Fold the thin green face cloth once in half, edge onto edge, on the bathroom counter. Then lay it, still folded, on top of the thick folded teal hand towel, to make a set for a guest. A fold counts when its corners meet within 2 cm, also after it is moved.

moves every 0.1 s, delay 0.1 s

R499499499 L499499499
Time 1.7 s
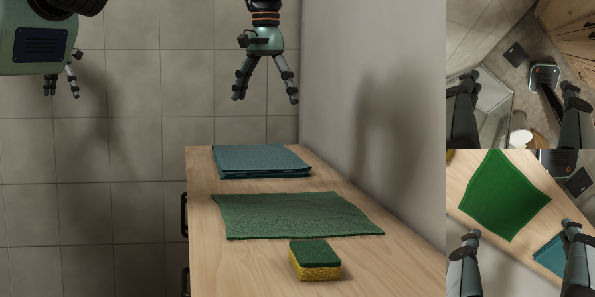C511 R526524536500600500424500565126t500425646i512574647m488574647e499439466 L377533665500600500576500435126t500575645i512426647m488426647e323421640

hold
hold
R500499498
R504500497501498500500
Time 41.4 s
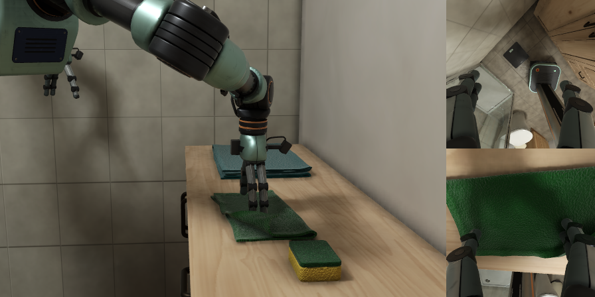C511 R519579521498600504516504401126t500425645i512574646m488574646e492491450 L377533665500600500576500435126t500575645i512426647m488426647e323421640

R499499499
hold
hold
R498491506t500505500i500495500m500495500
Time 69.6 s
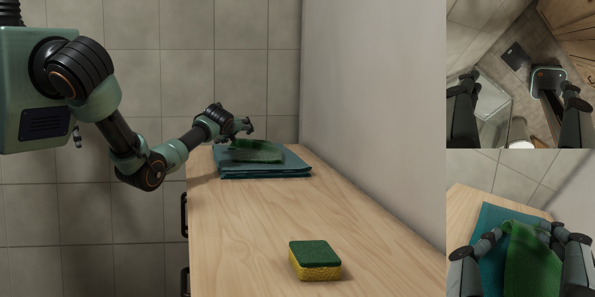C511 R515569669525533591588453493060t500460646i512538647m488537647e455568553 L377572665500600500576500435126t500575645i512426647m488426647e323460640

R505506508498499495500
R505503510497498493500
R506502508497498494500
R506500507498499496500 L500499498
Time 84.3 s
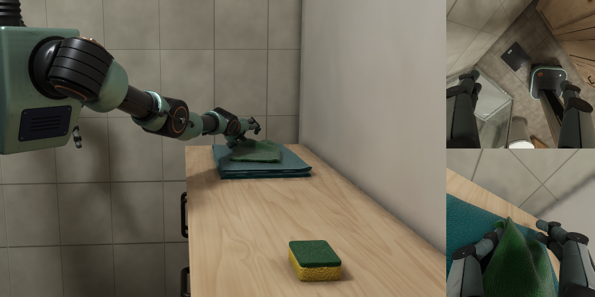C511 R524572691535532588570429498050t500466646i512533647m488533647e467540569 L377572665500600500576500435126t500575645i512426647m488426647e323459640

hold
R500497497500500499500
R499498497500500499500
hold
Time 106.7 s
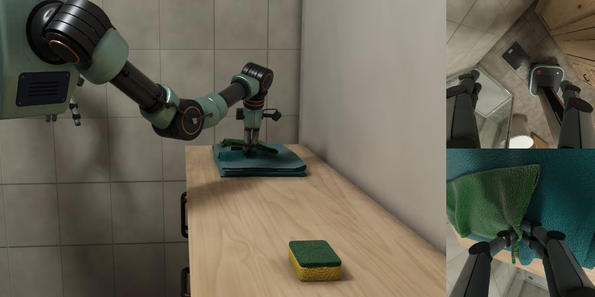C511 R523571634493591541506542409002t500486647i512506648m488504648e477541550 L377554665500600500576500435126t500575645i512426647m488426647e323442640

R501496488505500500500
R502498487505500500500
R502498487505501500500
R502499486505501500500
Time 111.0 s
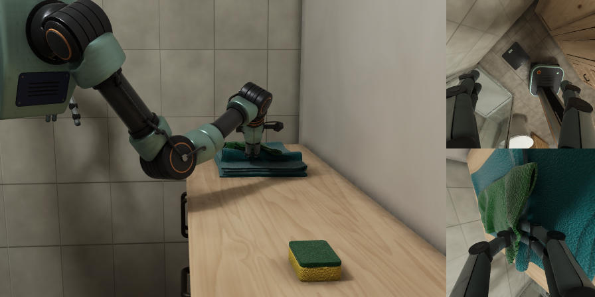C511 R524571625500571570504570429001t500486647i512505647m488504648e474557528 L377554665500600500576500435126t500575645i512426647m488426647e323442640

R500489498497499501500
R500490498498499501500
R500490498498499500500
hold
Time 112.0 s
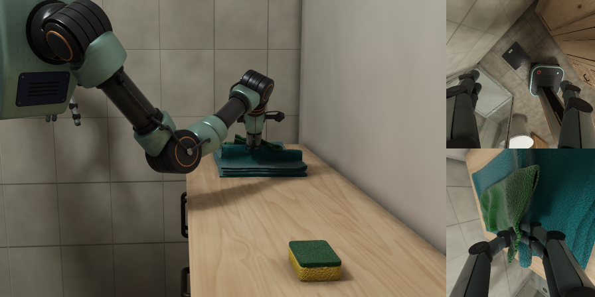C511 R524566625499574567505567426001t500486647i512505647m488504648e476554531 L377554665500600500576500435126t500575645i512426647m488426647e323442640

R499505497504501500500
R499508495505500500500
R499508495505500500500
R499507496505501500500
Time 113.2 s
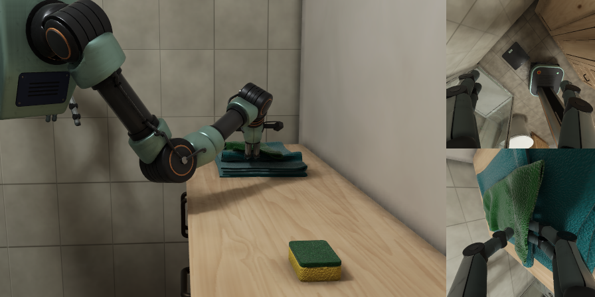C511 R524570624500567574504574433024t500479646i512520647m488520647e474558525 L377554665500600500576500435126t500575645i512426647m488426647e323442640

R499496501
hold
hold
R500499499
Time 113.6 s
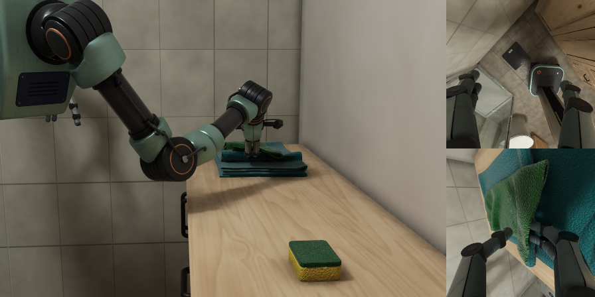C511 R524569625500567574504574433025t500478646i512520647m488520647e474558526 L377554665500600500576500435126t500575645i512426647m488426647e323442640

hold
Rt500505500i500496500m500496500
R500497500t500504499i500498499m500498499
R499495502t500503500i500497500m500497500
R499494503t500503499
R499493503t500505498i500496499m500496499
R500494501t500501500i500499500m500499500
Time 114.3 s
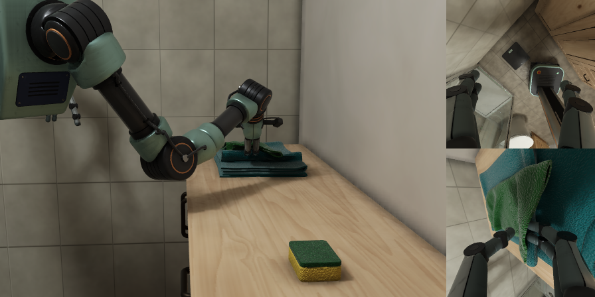C511 R523567626500567574504574433017t500483645i512517647m488517646e474557528 L377554665500600500576500435126t500575645i512426647m488426647e323442640

Rt500503499i500497499m500497499
Rt500502502i500496501m500497501
R499500497t500503501
R499501497t500503501i500496501m500496501
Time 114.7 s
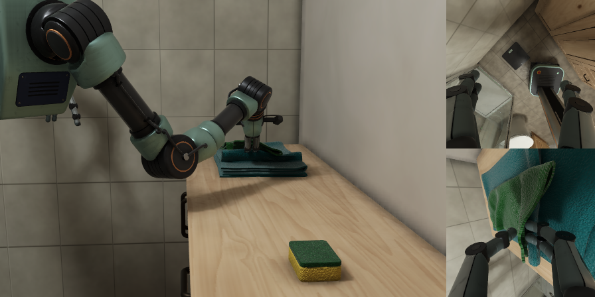C511 R524566627500567574504574433010t500486645i512514646m488514646e474557528 L377554665500600500576500435126t500575645i512426647m488426647e323442640

R500502497t500505500i500495500m500495500
R500502497t500505500i500494500m500494500
R500501497t500505500i500494500m500494500
Rt500506500i500494500m500494500
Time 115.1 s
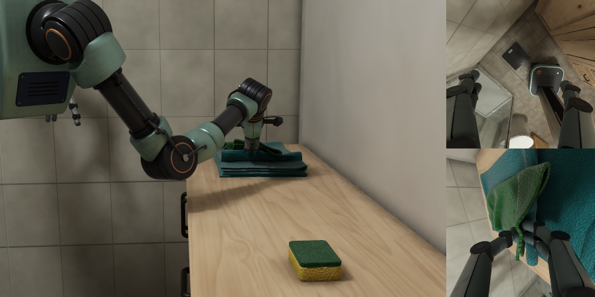C511 R523567626500567574504574433002t500490646i512509647m488510647e474557527 L377554665500600500576500435126t500575645i512426647m488426647e323442640

Rt500507499i500492499m500493499
R500496499t500502499i500491499m500492499
R500493499t500507497i500493497m500494497
R500491498t500511495i500491495m500491496
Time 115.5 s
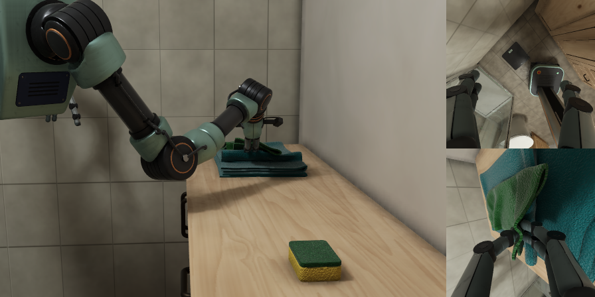C511 R524567626500567574504574433001t500489648i512507649m488507649e474557527 L377554665500600500576500435126t500575645i512426647m488426647e323442640

R499492497t500515494i500490495m500490495
R499495497t500515494i500489495
R500497498
hold
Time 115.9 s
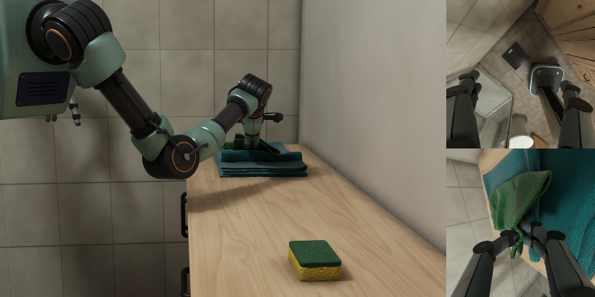C511 R523564625500567574504574433000t500491647i512507648m488507648e475557527 L377554665500600500576500435126t500575645i512426647m488426647e323442640

hold
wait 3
R500496495499500500500
R500493491
R501491489499500499500
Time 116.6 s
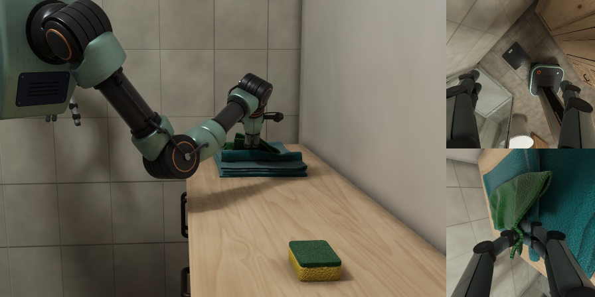C511 R524563624500567574504574433000t500491647i512507648m488507648e476556526 L377554665500600500576500435126t500575645i512426647m488426647e323442640

R501493489498500499500
R501494488498500500500
R501496488498500500500
R501498487
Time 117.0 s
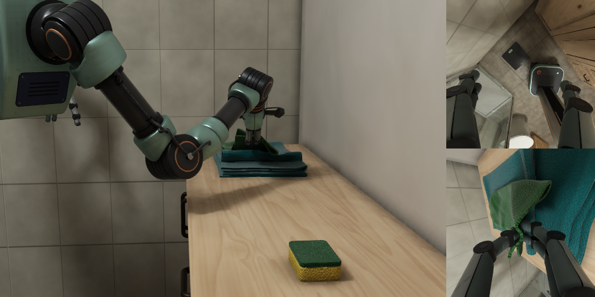C511 R524561620501569572504572431000t500491647i512507648m488507648e478556523 L377554665500600500576500435126t500575645i512426647m488426647e323442640

R501499487498500500500
R500499487
R501499487499500500500
R501500487499500500500
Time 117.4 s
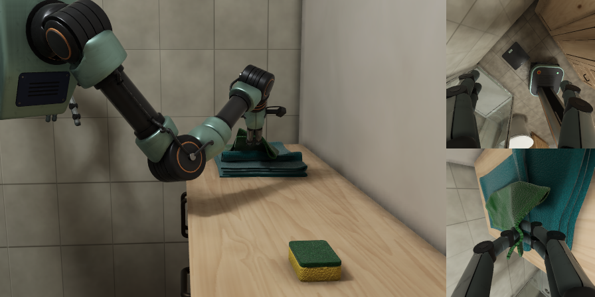C511 R525561614501571570504570429000t500491647i512507648m488507648e479556519 L377554665500600500576500435126t500575645i512426647m488426647e323442640

R500500488499500500500
R500500492
hold
hold
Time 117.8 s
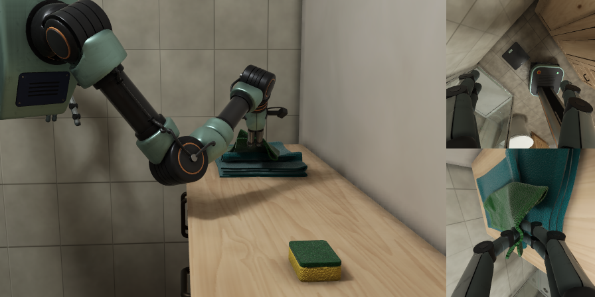C511 R525561611501572570504570428000t500491647i512507648m488507648e480557516 L377554665500600500576500435126t500575645i512426647m488426647e323442640

hold
hold
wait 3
R498503495
R496507492
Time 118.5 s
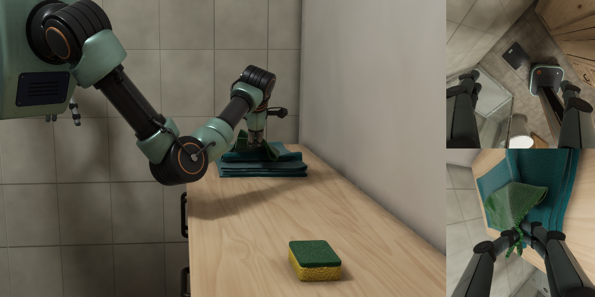C511 R525562610501572570504570428000t500491647i512507648m488507648e480557515 L377554665500600500576500435126t500575645i512426647m488426647e323442640

R496509490501499499500
R496508491
R497509491501500500500
R497510492502500500500
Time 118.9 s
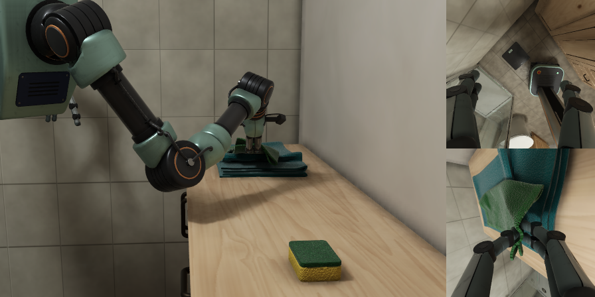C511 R523566607501571570505570429000t500491647i512507648m488507648e478559509 L377554665500600500576500435126t500575645i512426647m488426647e323442640

R498510493
R499510493501500500500
R500509494
R501509495
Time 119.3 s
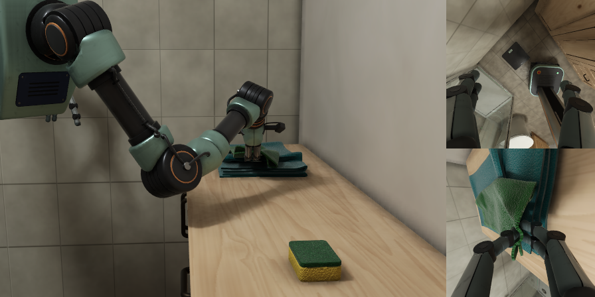C511 R523571604501570572505572430000t500491647i512507648m488507648e477560504 L377554665500600500576500435126t500575645i512426647m488426647e323442640

R502508496
R502507496t500513494i500489495
Rt500506496i500495497m500496497
R500499500t500494498i500507498m500507498
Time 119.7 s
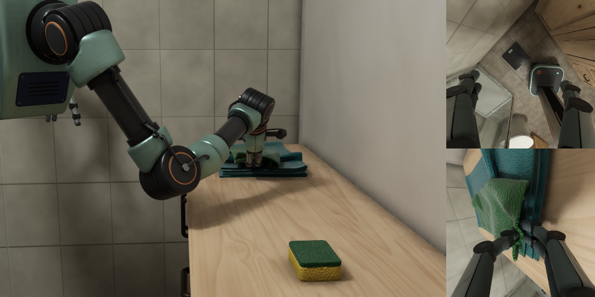C511 R524574603501570572505571430000t500491647i512507648m488507648e477560503 L377554665500600500576500435126t500575645i512426647m488426647e323442640

R500497501t500486499i500515499m500515499
R500496501t500485499i500516499m500516499
R499497501m500512500
R499497501t500495500i500505500m500505500
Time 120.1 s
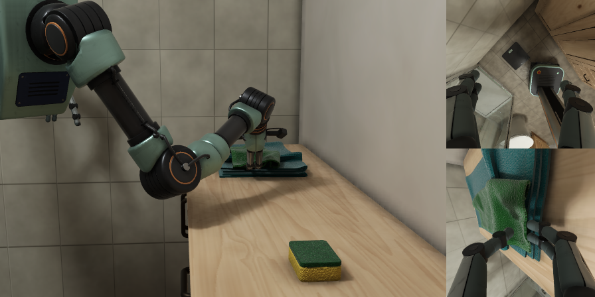C511 R524573604501570572505572430027t500477645i512522647m488522646e477560504 L377554665500600500576500435126t500575645i512426647m488426647e323442640

R499497499t500499500
R500497496
R500498492
R500498490
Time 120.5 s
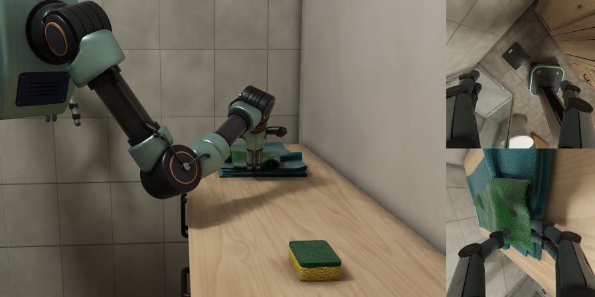C511 R524572603501570572505571430030t500476645i512523647m488523646e477559502 L377554665500600500576500435126t500575645i512426647m488426647e323442640

R500497489
R501496489
R500497492
hold
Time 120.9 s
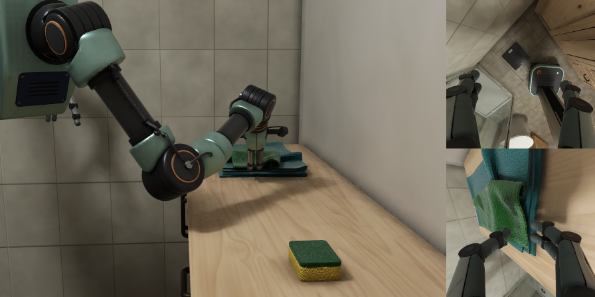C511 R524571599501570572505571430030t500476645i512523647m488523646e479558497 L377554665500600500576500435126t500575645i512426647m488426647e323442640

hold
hold
R499489501500500501500 Lt500492500i500509500m500509500
R499479502499500501500 Lt500488500i500512500m500512500
R499473504 Lt500489500i500511500m500511500
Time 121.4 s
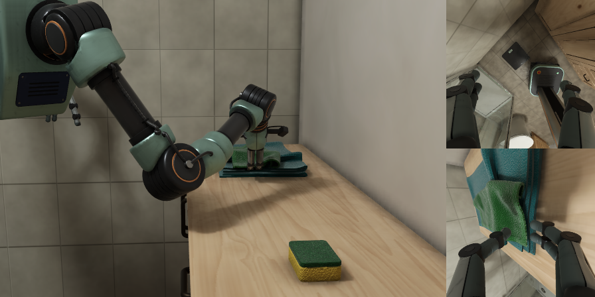C511 R524568599500570572505571430030t500476645i512523647m488523646e480557499 L377554665500600500576500435123t500571646i512431647m488431647e323442640

R499470506498499501500 Lt500491500i500511500m500511500
R499468508497499501500 Lt500493500i500511500m500511500
R500468510496499501500 Lt500494500i500511500m500511500
R500468514495499501500 Lt500494500i500511500m500511500
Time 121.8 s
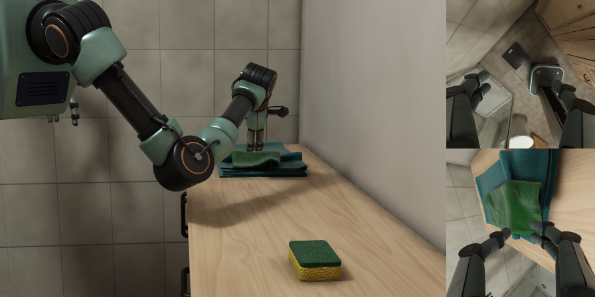C511 R524556602499573569505569428030t500476645i512523647m488523646e485554509 L377554665500600500576500435097t500559646i512445647m488445647e323442640

R500469517495499500500 Lt500494500i500511500m500511500
R500470520494500500500 Lt500493500i500511500m500511500
R501470523494500500500 Lt500492500i500511500m500511500
R501472525494499500500 Lt500491500i500512500m500512500
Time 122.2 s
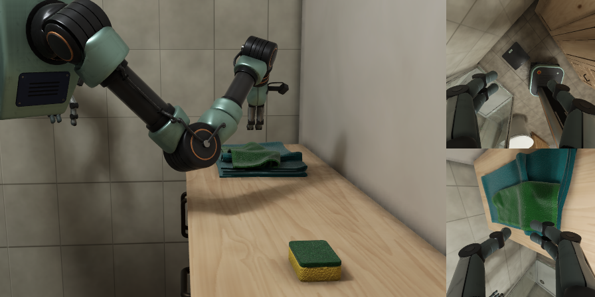C511 R524543610498578563505563422030t500476645i512523647m488523646e487547529 L377554665500600500576500435077t500551646i512458647m488458647e323442640

R501474526495499500500 Lt500491500i500512500m500512500
R501481521496500500500 Lt500491500i500505500m500505500
R501487515497500500500 Lt500491500i500506500m500506500
R500493507 Lt500489500
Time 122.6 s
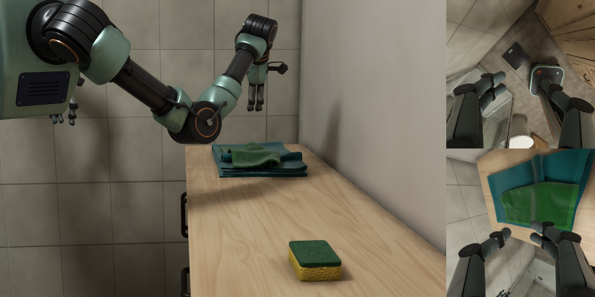C511 R525534621496582557505557418030t500476645i512523647m488523646e487537544 L377554665500600500576500435055t500541646i512469647m488469647e323442640

R500497501500500500500 Lt500499499i500502499m500502499
Lt500492498i500507498m500507498
Lt500496500i500501500m500501500
Lt500494499i500503499m500503499
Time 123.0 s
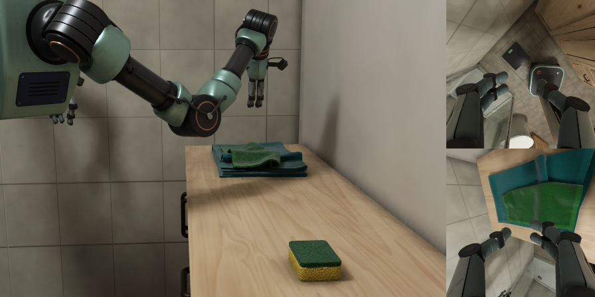C511 R525533622496583556505556417030t500476645i512523647m488523646e487536545 L377554665500600500576500435042t500533645i512474646m488474646e323442640

Lt500488497i500508498m500508498
L499499498t500499500i500498500m500498500
Li500496501m500496501
L499498498
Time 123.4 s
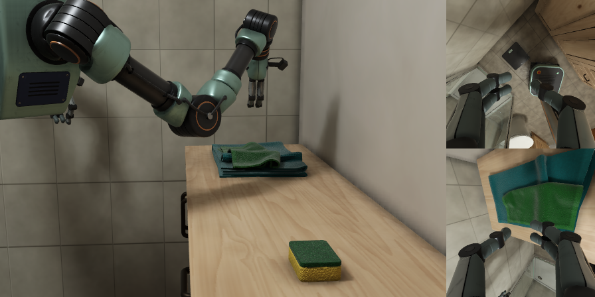C511 R525533622496583556505556417030t500476645i512523647m488523646e487536544 L377554665500600500576500435032t500526644i512477645m488477645e323442640

Lt500502501
hold
hold
R499502499 L499501499
R499508499e500508501 L499508498e502508501
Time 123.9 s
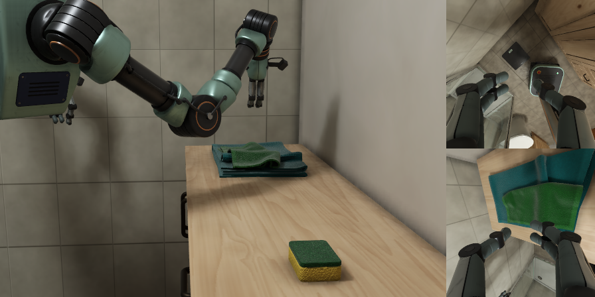C511 R525533622496583556505556417030t500476645i512523647m488523646e486537544 L377554665500600500576500435040t500529646i512472646m488472646e323442640

R500516499e500516501 L499517498e502517501
R500521499e500521501 L499522499e503521501
R500522499e500521500 L500521500e504521501
R500519499e500520501 L500518499e502520500
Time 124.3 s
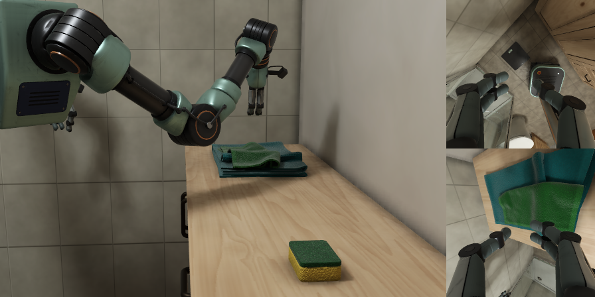C511 R525541622496583556505556417030t500476645i512523647m488523646e486545544 L377562665500600500576500435040t500529646i512472646m488472646e323451640

R499512498e501514502 L499512498e501515499
R499503498
hold
hold
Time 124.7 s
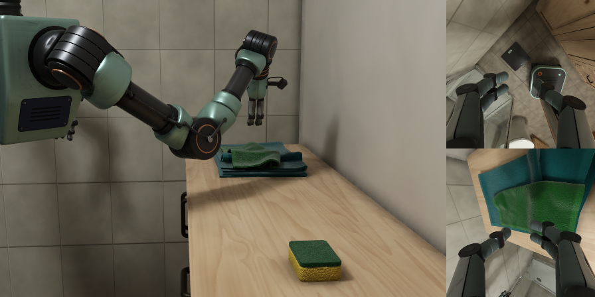C511 R525545622496583556505556417030t500476645i512523647m488523646e487549545 L377566665500600500576500435040t500529646i512472646m488472646e322454640

hold
hold
hold
L499499499
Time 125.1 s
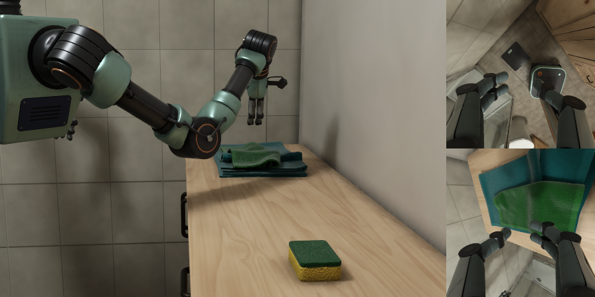C511 R525546622496583556505556417030t500476645i512523647m488523646e487549544 L377566665500600500576500435040t500529646i512472646m488472646e322454640

L499498500500498499500
L499498502501496499500
L499498503501495498500
L499498504501494497500
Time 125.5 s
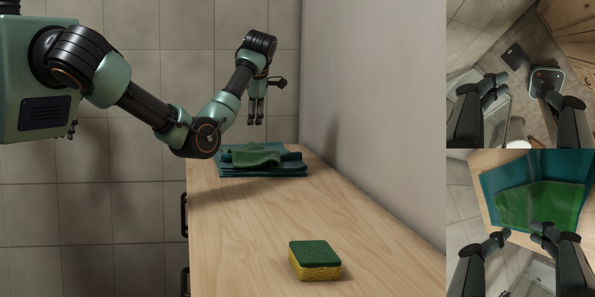C511 R525546622496583556505556417030t500476645i512523647m488523646e487549544 L377566666502600500579499439040t500529646i512472646m488472646e320456640

L499497505501492497500
L499497506501491497500
L499497507501490496500
L499497508501488496500
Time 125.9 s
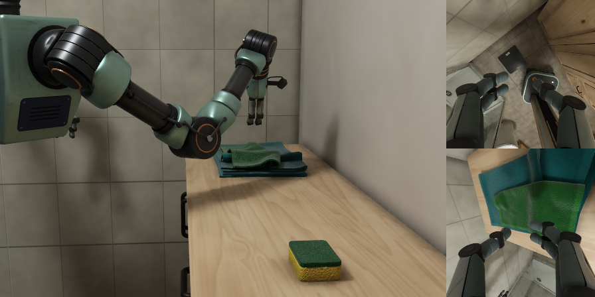C511 R525546622496583556505556417030t500476645i512523647m488523646e487549544 L377565669507600502586495449040t500529646i512472646m488472646e314460640

L499496509501486495500
L499497510501485494500
L498497511501484494500
L498497511500483493500
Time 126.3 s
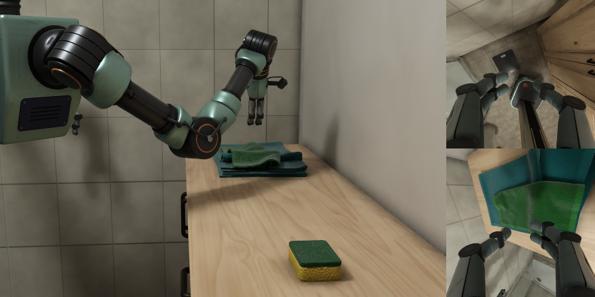C511 R525546622496583556505556417030t500476645i512523647m488523646e487549544 L377564674514599505595488470040t500529646i512472646m488472646e306467640

L499498512500481492500
L499499512500479492500
L499499513499478492500
L499500513498478491500
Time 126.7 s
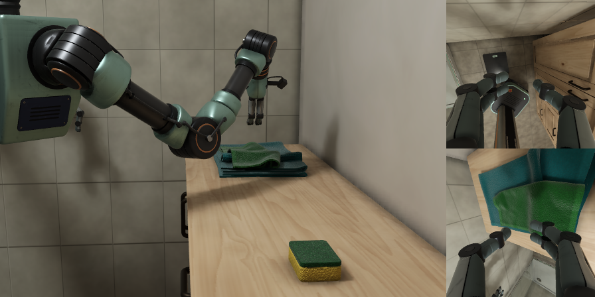C511 R525546622496583556505556417030t500476645i512523647m488523646e487549544 L377564680524597510597476499040t500529646i512472646m488472646e297479640

L500500513498477490500
L501501512497476490500
L502503512496475490500
L503504512495474489500e493537497
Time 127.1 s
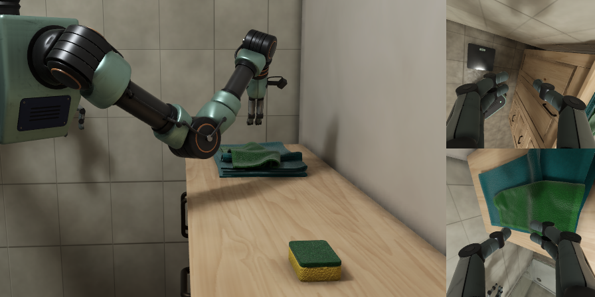C511 R525546622496583556505556417030t500476645i512523647m488523646e487549544 L378565686533593515586463535040t500529646i512472646m488472646e290494639

L505504511494474488500e493547496
L506505510493474487500e497548497
L508506510492473487500e501546496
L510507509491473487500
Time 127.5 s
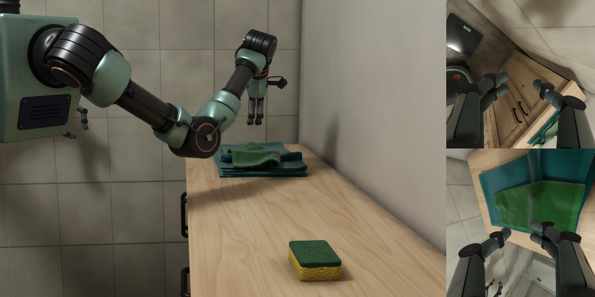C511 R525545622496583556505556417030t500476645i512523647m488523646e486549544 L381568692543588521558455568040t500529646i512472646m488472646e289514637

L513508508490473487500
L515507507489474487500
L518508505487474486500
L521508504487474486500
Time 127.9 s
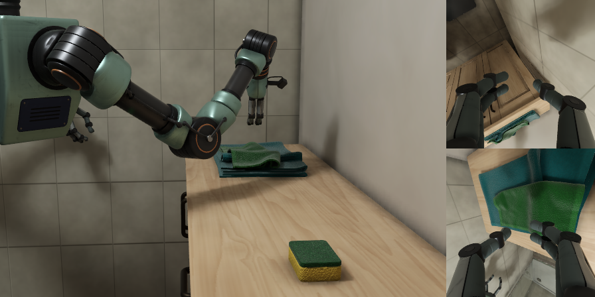C511 R525546622496583556505556417030t500476645i512523647m488523646e487549545 L388572696551582524518462591040t500529646i512472646m488472646e294534635

L523508502486474487500
L526508501485475487500
L529506500484476487500
L531505498484477487500
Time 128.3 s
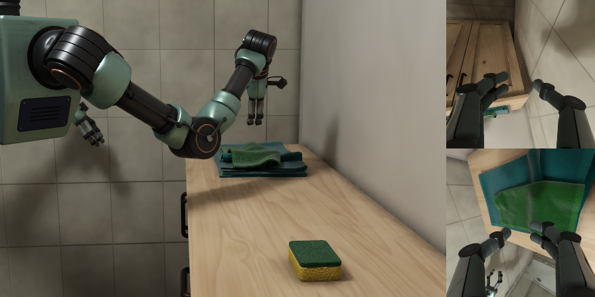C511 R525546622496583556505556417030t500476645i512523647m488523646e487549545 L400575697557578526477484596040t500529646i512472646m488472646e307552633

L533504496483477487500
L535502494483479487500
L536500492483480488500
L537499491482481489500
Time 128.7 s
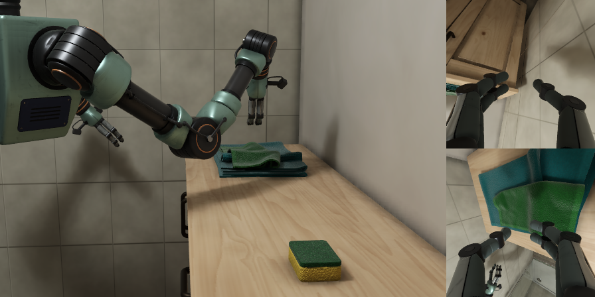C511 R525546622496583556505556417030t500476645i512523647m488523646e487549545 L415577695563573526447516584040t500529646i512472646m488472646e324564629

L537497489482482489500
L538495488482483489500
L538494486482484490500
L537492485483486492500
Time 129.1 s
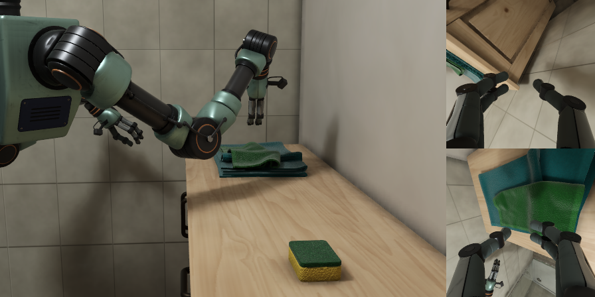C511 R525546622496583556505556417030t500476645i512523647m488523646e487549545 L432575691568570523434545560040t500529646i512472646m488472646e342570625

L536491484484487492500
L535490484484487492500
L532489484485489493500
L531488483485490494500
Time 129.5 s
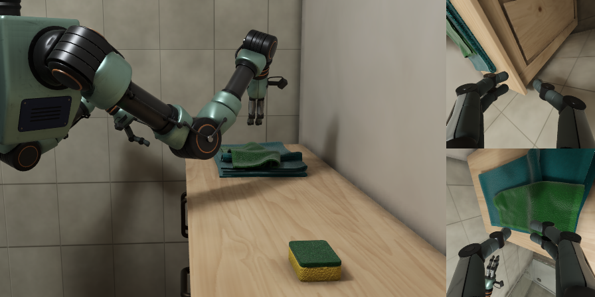C511 R525546622496583556505556417030t500476645i512523647m488523646e487549545 L447572684571567520431564534040t500529646i512472646m488472646e359572621

L529488483486491495500
L527488483487492495500
L524487483489493496500
L521488485490493497500
